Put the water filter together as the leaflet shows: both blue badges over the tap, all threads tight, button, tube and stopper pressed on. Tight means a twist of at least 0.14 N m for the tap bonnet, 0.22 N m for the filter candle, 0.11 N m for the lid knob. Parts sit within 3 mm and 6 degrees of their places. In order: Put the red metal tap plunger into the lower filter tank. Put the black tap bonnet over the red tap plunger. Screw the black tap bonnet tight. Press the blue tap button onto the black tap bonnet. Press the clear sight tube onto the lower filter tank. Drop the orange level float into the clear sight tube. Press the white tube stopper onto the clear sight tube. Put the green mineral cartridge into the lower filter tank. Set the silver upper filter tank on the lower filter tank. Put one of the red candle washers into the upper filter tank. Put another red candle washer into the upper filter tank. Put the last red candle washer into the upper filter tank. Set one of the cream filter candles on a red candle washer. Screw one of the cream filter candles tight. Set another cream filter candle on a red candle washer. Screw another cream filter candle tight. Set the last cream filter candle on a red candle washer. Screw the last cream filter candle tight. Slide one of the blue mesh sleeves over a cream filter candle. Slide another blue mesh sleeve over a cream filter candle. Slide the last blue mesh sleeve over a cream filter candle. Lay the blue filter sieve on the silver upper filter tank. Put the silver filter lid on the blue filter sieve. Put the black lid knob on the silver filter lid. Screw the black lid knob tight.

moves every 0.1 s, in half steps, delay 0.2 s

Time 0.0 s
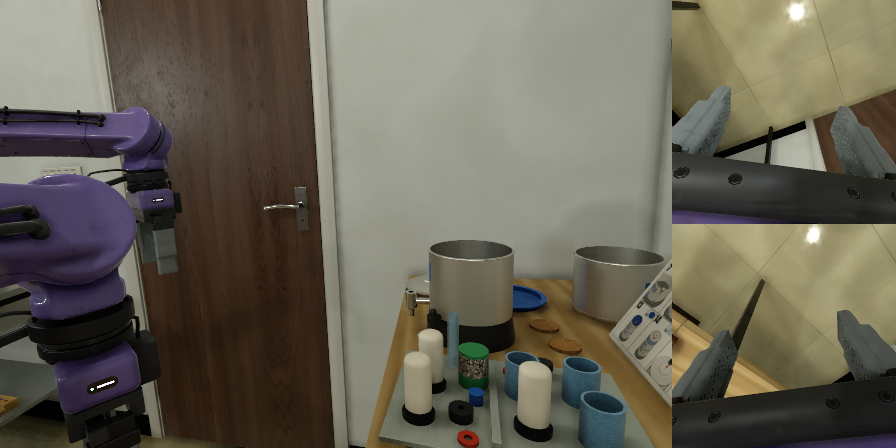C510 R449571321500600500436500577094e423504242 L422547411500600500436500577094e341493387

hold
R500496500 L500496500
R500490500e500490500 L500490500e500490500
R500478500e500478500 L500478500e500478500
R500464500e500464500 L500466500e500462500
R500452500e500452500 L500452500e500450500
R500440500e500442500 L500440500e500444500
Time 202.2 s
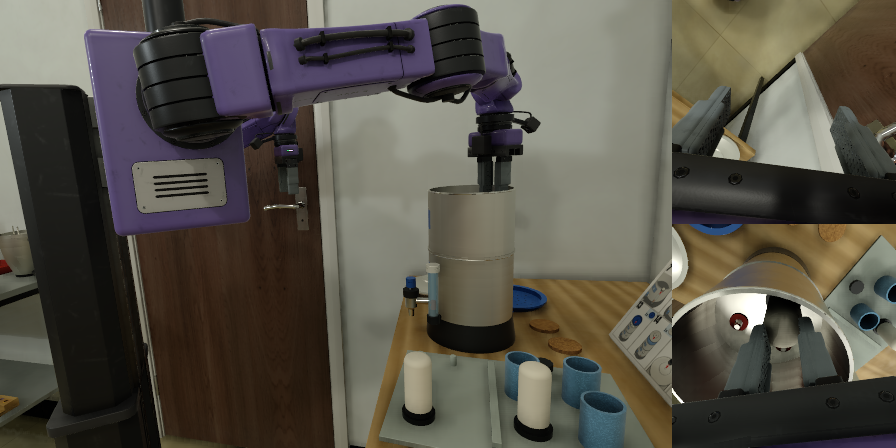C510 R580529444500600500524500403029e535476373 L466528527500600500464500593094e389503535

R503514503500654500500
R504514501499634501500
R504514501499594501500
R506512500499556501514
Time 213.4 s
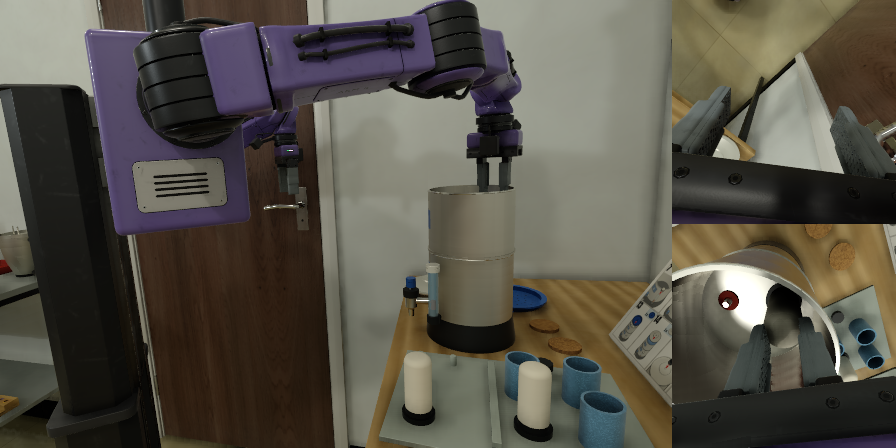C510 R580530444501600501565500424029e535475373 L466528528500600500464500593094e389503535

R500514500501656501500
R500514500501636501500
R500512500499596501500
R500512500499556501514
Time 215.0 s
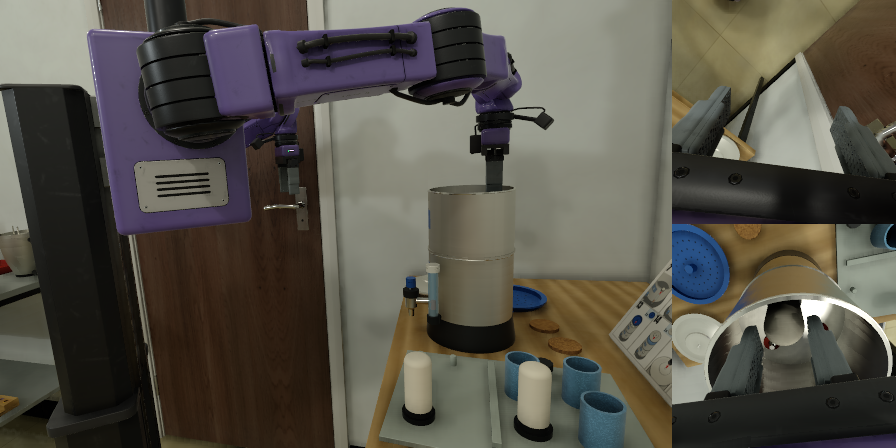C510 R580529444500600500467500406037e535476373 L467528528500600500464500593094e389503535

R503500500500414500500
R501500499500434500500
R500502500
R499510499
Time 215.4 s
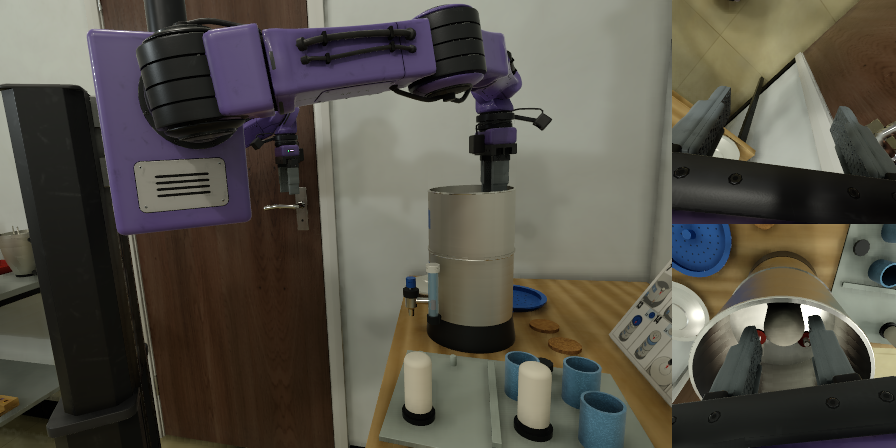C510 R580529444500600500507500400045e535475374 L467528528500600500464500593094e389503535

R500520500
R500526500
R500528500
R500520500
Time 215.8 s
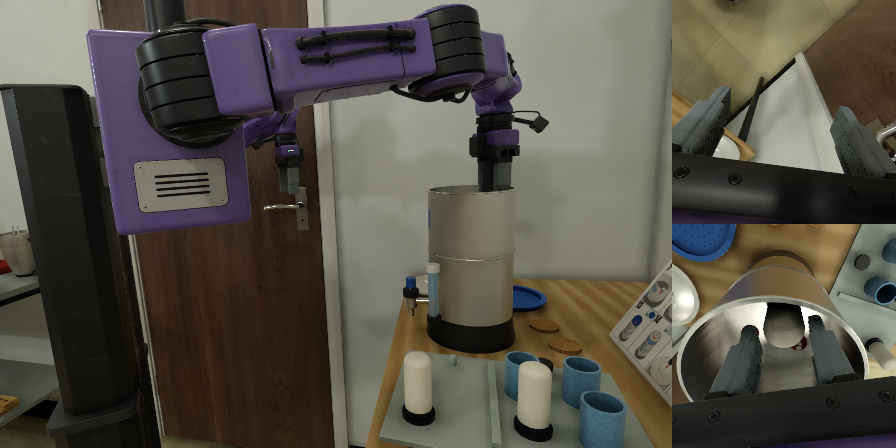C510 R580531444500600500514500401045e535476374 L467528528500600500464500593094e389503535

R499512499500500500490
hold
R500502500
hold
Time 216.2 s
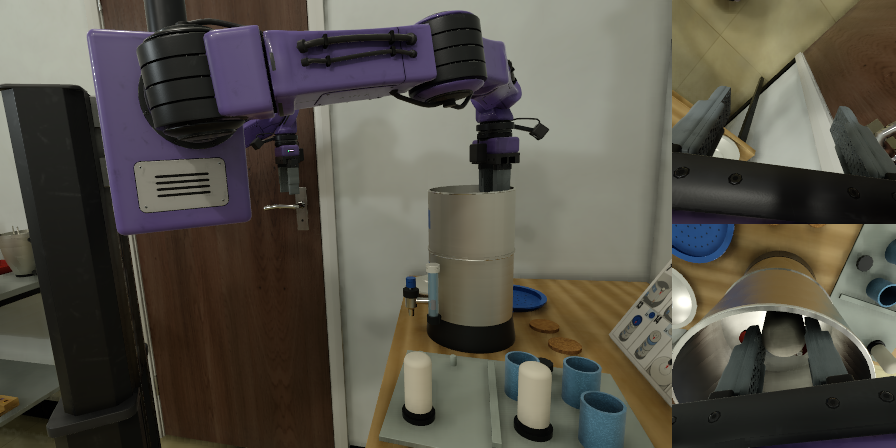C510 R580533444500600500514500401039e535477373 L467528528500600500464500593094e389503535

R500502500500500500495
R500506500
R500512500500504500500
R501514501500520500500
R500518503500538500500
R500522503500554500500
R500526503501562501500
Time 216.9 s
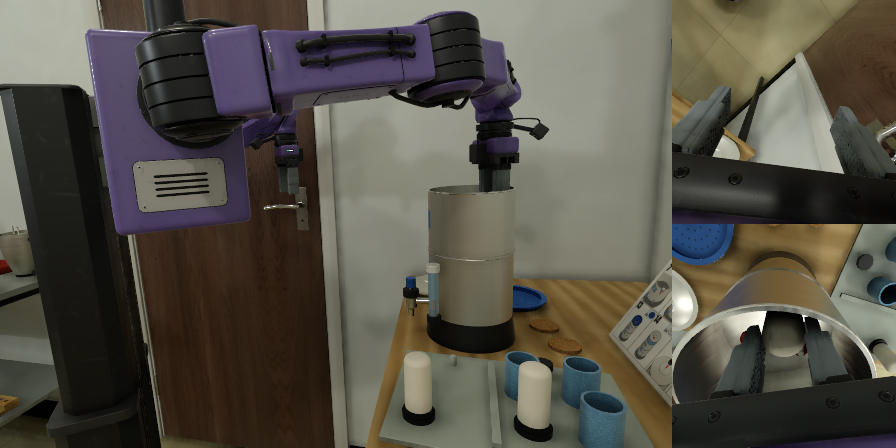C510 R580533444500600500507500400039e535477374 L466528528500600500464500593094e389503535

R500528503501566501500e503524497
R500532503500568503500e501530499
R501534501500568503500
R501536501500568503500
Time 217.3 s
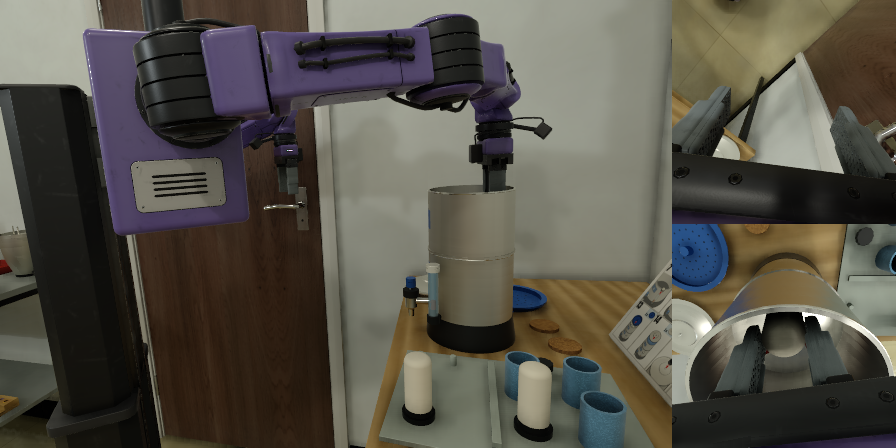C510 R580533444501600501475501403039e535479373 L466528527500600500464500593094e389503535

R501536501500568503506
R501534501501564501505
R501532501500550503500
hold
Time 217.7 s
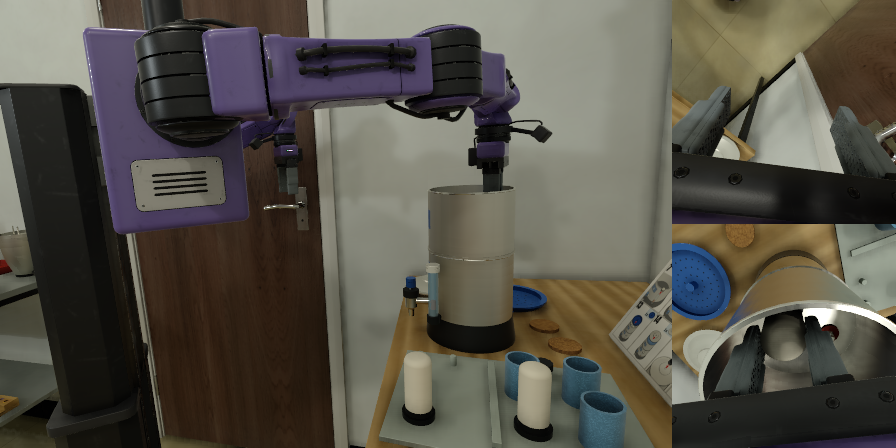C510 R580535444501600501444501417039e535481373 L466528528500600500464500593094e389503535

R503524500
hold
hold
hold
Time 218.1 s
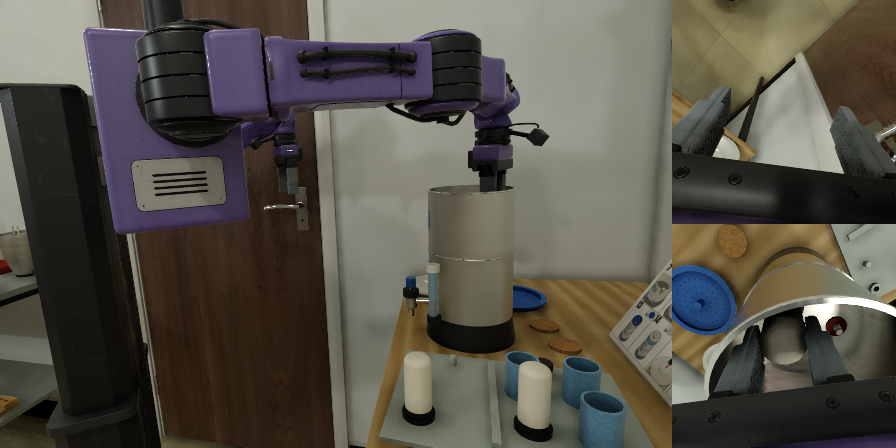C510 R580536444500600500434500425039e535482374 L466528528500600500464500593094e389503535

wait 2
R501510499500502500514
R503500497500502500506
R503486500
R499482499500500500500
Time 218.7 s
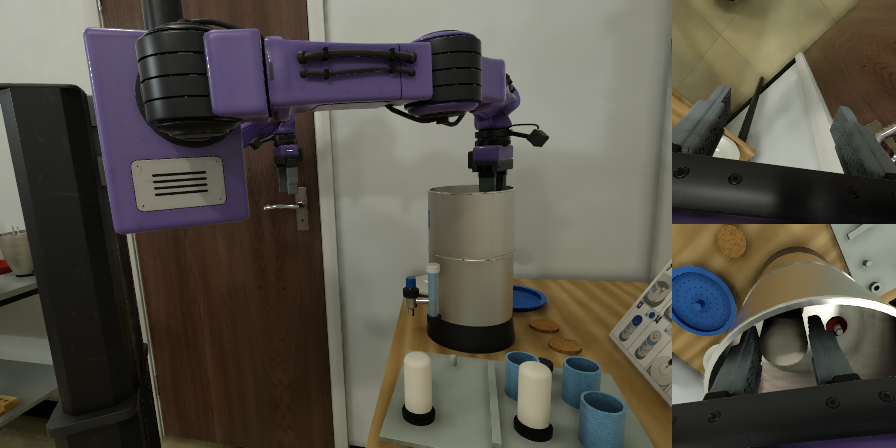C510 R580538444500600500433500425052e535483373 L466528528500600500464500593094e389503535

hold
hold
hold
hold
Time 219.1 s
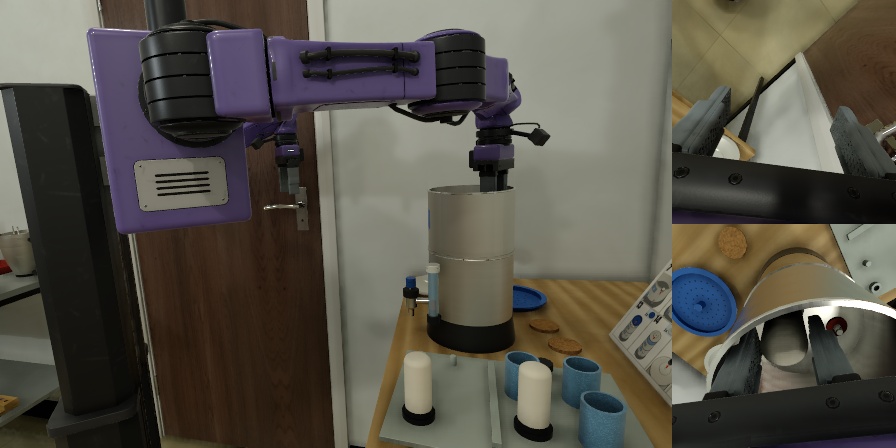C510 R580536444500600500433500426045e535481373 L466528528500600500464500593094e389503535

hold
hold
hold
hold
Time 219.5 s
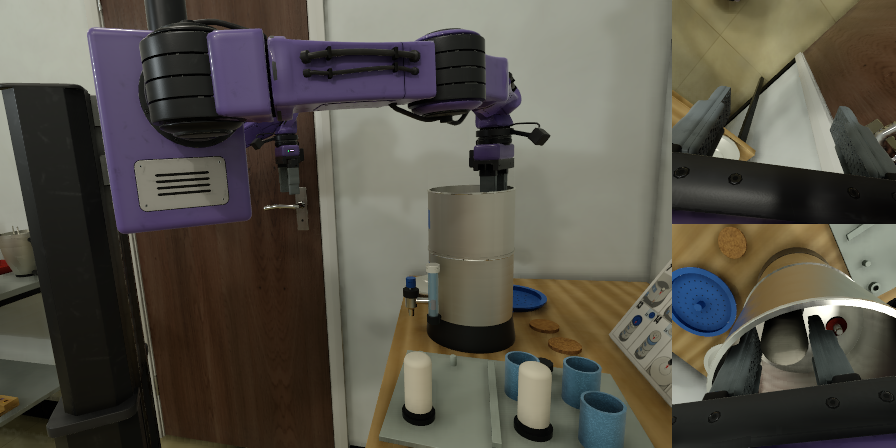C510 R580536444500600500433500425045e535481373 L467528528500600500464500593094e389503535

R500492500500472500500
R500484500500442500500
R500482500500406500500
R499486499500386500500
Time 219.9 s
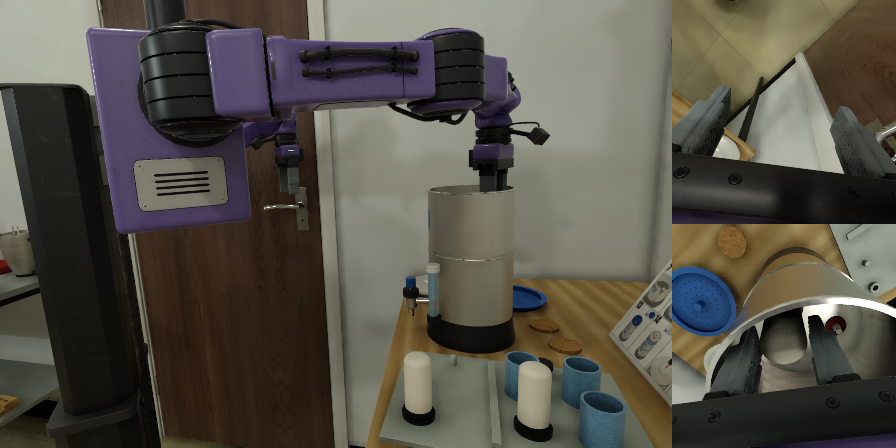C510 R580535444500600500437500422045e535481373 L467528528500600500464500593094e389503535

R499494499500382500500
R500498500500392500500
R500500500500424500500
R500500500500456500490
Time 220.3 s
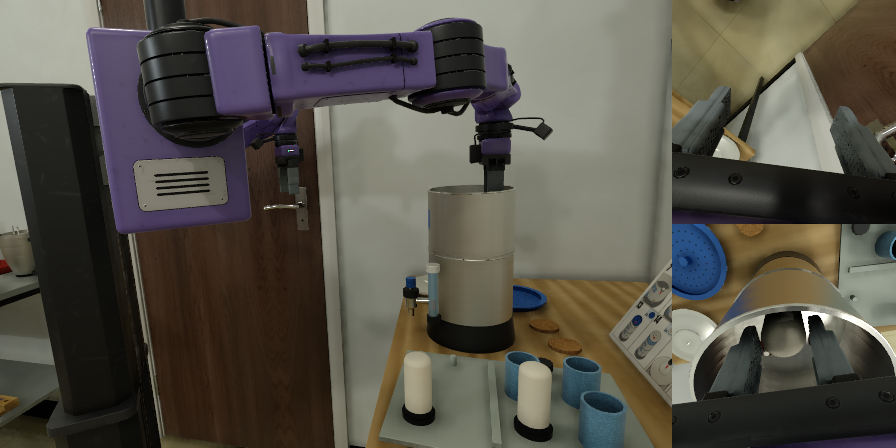C510 R580533444500600500488500401045e535478373 L467528528500600500464500593094e389503535

hold
hold
hold
R500500500500500500494
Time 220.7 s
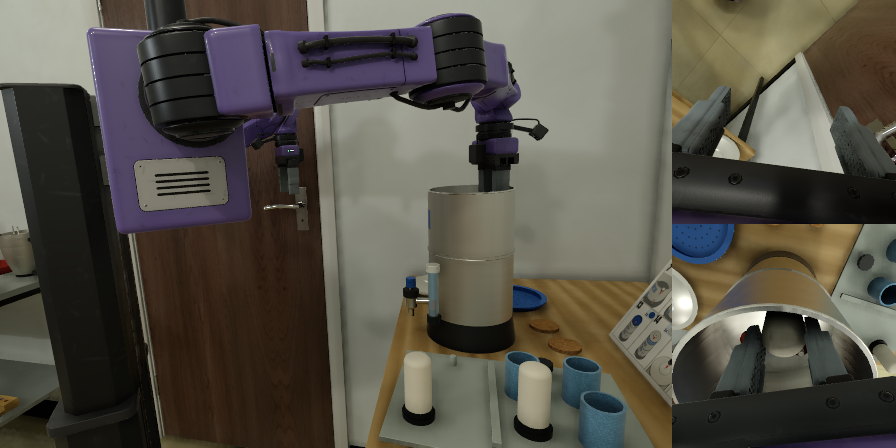C510 R580533444500600500514500401038e535478373 L467528528500600500464500593094e389503535

R500504500
R500510500500504500500
R501512501500520500500
R501516501500538500500
R501520501500556500500
R501522501500566500500
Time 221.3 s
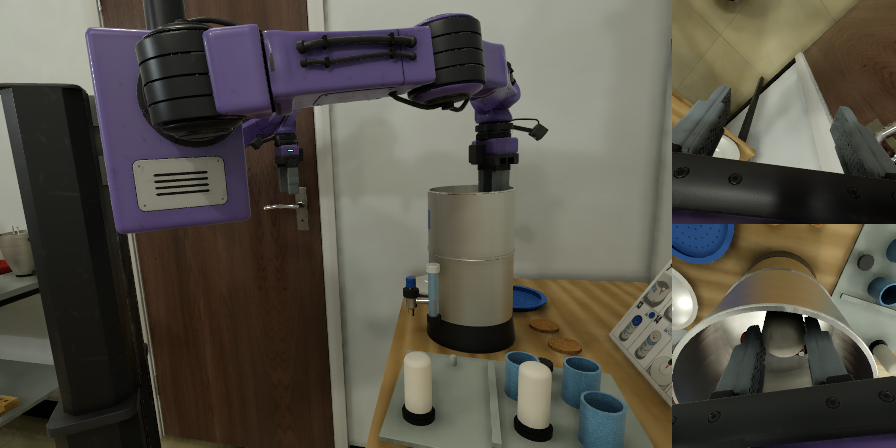C510 R580533444501600500508500400039e535478374 L466528528500600500464500593094e389503535

R503526500500570503500
R503528500500572503500
R503530500500572503500
R501530501499572501500
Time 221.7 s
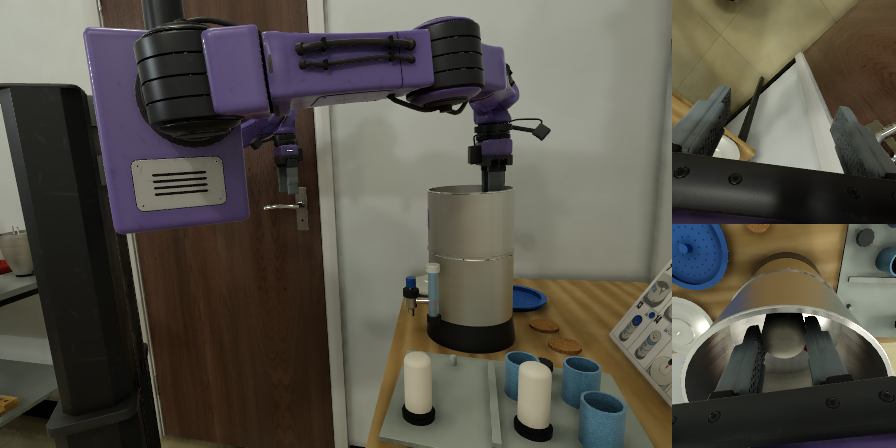C510 R580534444501600500476500403039e535479374 L466528527500600500464500593094e389503535

R501532501500570500500
R503532503501566501500
R503530503501552501500
R503526503500534503504
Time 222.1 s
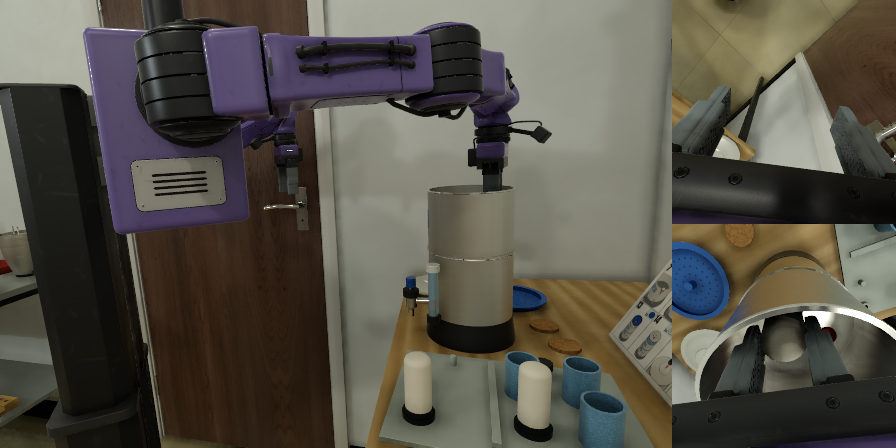C510 R580536444501600500445500417039e535480374 L466528527500600500464500593094e389503535

hold
hold
hold
R503522503501502501500
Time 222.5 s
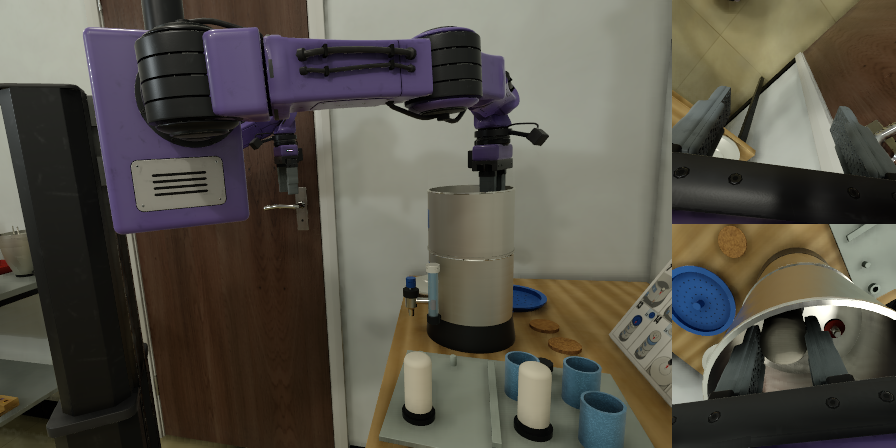C510 R580536444501600500434500425039e535481374 L466528527500600500464500593094e389503535

R503522503501502501504
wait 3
R503510500501502501515
R503500500501502501507
R503498500
hold
